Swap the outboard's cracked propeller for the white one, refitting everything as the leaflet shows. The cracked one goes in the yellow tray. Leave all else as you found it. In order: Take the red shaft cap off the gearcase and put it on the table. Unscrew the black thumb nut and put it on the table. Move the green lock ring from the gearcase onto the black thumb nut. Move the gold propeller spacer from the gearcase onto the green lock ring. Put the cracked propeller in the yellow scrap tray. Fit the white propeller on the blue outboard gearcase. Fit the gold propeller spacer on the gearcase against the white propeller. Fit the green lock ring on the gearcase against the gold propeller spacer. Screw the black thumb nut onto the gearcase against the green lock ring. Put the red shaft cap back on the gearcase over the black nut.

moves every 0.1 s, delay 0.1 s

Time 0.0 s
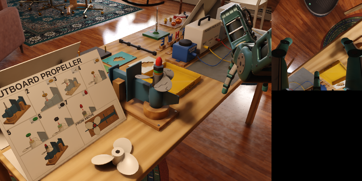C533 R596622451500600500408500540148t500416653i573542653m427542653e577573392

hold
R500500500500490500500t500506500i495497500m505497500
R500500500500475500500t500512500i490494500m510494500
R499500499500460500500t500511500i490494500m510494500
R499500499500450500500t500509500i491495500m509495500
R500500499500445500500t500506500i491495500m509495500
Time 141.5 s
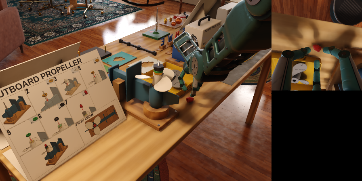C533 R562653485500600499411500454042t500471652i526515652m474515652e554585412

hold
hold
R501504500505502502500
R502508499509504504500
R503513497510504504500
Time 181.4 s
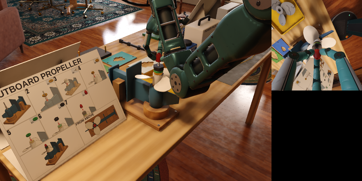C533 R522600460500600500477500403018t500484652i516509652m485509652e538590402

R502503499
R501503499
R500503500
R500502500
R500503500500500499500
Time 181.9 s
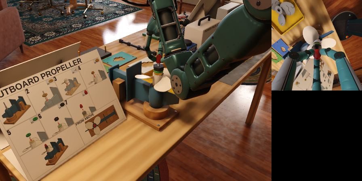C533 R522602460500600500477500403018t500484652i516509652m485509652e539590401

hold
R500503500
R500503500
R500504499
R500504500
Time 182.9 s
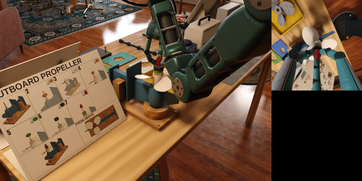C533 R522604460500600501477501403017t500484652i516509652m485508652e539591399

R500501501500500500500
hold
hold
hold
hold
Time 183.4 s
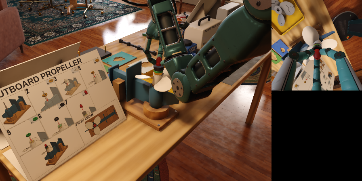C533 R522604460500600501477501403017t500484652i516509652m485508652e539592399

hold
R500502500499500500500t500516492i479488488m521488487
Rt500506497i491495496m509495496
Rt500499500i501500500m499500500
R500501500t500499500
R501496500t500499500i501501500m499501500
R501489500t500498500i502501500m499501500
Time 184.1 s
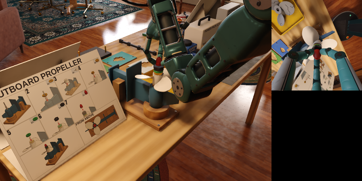C533 R522604460500600500477500403021t500482652i517510652m484509652e539591399

R501480501t500495500i504502500m496502500
R503474501500501500500t500488500i509505500m490506500
R511478503t500485500i512507500m487507500
R521486506500502500500
R535495511500503500500
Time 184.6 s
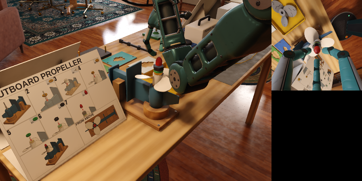C533 R524595461500600500476500403041t500471652i525514652m475514652e538588405

R545500515500504500500
R546504515500504500500
R541505514500504500500
R530505510
R519503507500502499500
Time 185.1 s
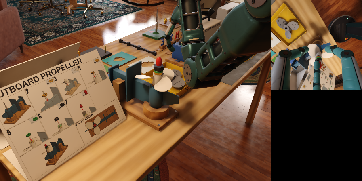C533 R545595468500600500470500405054t500465652i531518652m470518652e549587409

R509501503
R503500502
hold
R500500500
hold
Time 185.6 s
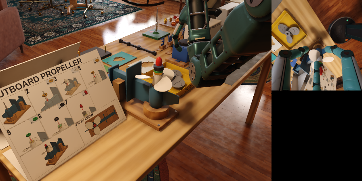C533 R550596470500600500468500405054t500465652i531518652m470518652e552587410

hold
hold
hold
hold
hold
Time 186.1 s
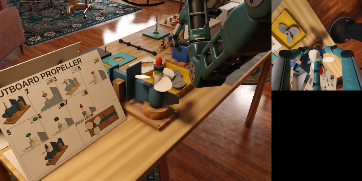C533 R550596470501600500468500405054t500465652i531518652m470518652e551587410

done
